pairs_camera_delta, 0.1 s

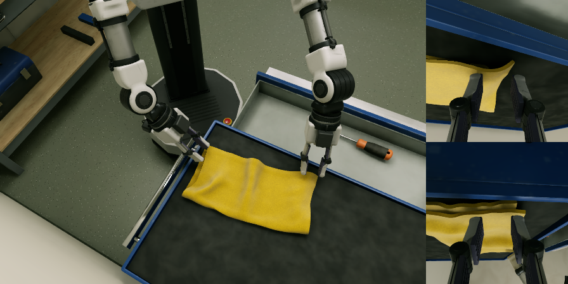R -35 22 864, 61 55 57, 35 -83 44, 30. L 249 66 820, -3 85 53, 99 11 -12, 31. Camera 1766, -5 -48 -88

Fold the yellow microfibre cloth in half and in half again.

R: position x=+0 y=+0 z=+0 | L: position x=+0 y=+2 z=+4
